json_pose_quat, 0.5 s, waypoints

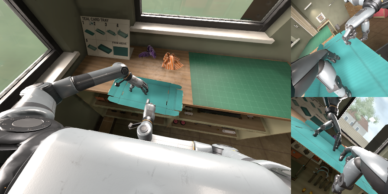R 384 34 798, 50 -4 -87, 87 -5 50, 29, tips 17 15 108, 27 77 109, 6 44 75, -13 40 67. L 495 132 817, -2 -3 -100, -2 100 -3, 96, tips 17 11 121, 29 -106 123, 6 -107 125, -18 -107 121. Base. Head 10 60. Camera 110 11 1423, 50 9 -86, 17 -98 0
{"right": {"position": [0.384, 0.034, 0.798], "rotation": [0.191, 0.703, 0.663, 0.173], "gripper": 0.029, "thumb": [0.017, 0.015, 0.108], "index": [0.027, 0.077, 0.109], "middle": [0.006, 0.044, 0.075], "ring": [-0.013, 0.040, 0.067]}, "left": {"position": [0.495, 0.132, 0.817], "rotation": [0.008, 0.011, -1.000, 0.016], "gripper": 0.096, "thumb": [0.017, 0.011, 0.121], "index": [0.029, -0.106, 0.123], "middle": [0.006, -0.107, 0.125], "ring": [-0.018, -0.107, 0.121]}, "base": [0.000, 0.000, 0.000], "head": [0.175, 1.048]}

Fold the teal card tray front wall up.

{"right": {"position": [0.405, 0.036, 0.795], "rotation": [0.188, 0.704, 0.664, 0.171], "index": [0.026, 0.077, 0.109]}, "left": {"position": [0.494, 0.136, 0.797], "rotation": [0.020, 0.018, -1.000, 0.004], "gripper": 0.086, "thumb": [0.018, 0.008, 0.122], "middle": [0.006, -0.101, 0.127]}, "base": [0.000, 0.000, -0.001], "head": [0.172, 1.046]}
